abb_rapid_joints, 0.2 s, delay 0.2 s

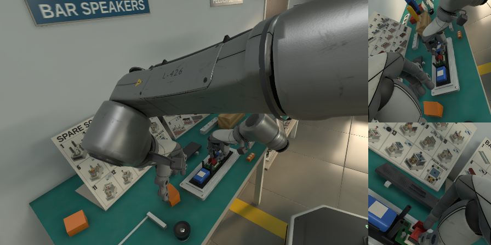R joints 67 -1 -89 84 16 -98 112, 580 199 71, 24 -4 -97, 96 -17 24, 1, tips 16 38 134, 17 62 135, 7 47 80, -11 43 72. L joints 84 89 -96 88 144 -63 -81, 566 486 218, 0 0 -100, -21 98 0, 66, tips 12 -10 134, 26 -92 135, 7 -92 135, -11 -44 71. Torso joints 704. Base. Camera 347 744 565, 48 -73 -49, -86 -49 -11
T_ROB_R: MoveAbsJ [66.6,-1.4,-89.3,83.6,16.3,-98.5,112.3], vmax, fine, tool0;
T_ROB_R: g_MoveTo 0.8;
T_ROB_R: Set_thumb [16.5,37.9,134.2];
T_ROB_R: Set_index [17.1,62.5,135.0];
T_ROB_R: Set_middle [6.8,47.4,80.1];
T_ROB_R: Set_ring [-10.6,43.5,71.7];
T_ROB_L: MoveAbsJ [83.6,89.4,-95.7,88.4,143.8,-62.7,-80.6], vmax, fine, tool0;
T_ROB_L: g_MoveTo 66.2;
T_ROB_L: Set_thumb [11.9,-9.7,133.6];
T_ROB_L: Set_index [25.7,-92.0,135.1];
T_ROB_L: Set_middle [6.7,-92.3,135.4];
T_ROB_L: Set_ring [-10.6,-43.7,71.3];
Set_torso [704.5];
Set_base [0.0,0.0,0.0];

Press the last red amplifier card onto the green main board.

T_ROB_R: MoveAbsJ [66.0,-1.5,-89.8,82.7,15.8,-97.6,112.5], vmax, fine, tool0;
T_ROB_R: g_MoveTo 1.2;
T_ROB_R: Set_thumb [16.7,37.5,134.4];
T_ROB_R: Set_index [16.6,63.0,135.1];
T_ROB_R: Set_middle [6.5,47.2,80.4];
T_ROB_R: Set_ring [-10.6,43.5,71.8];
T_ROB_L: g_MoveTo 66.4;
T_ROB_L: Set_thumb [12.2,-9.8,133.6];
T_ROB_L: Set_index [25.7,-91.6,135.1];
T_ROB_L: Set_middle [6.6,-92.5,135.4];
T_ROB_L: Set_ring [-10.5,-43.7,71.4];
Set_base [0.0,-0.1,0.0];
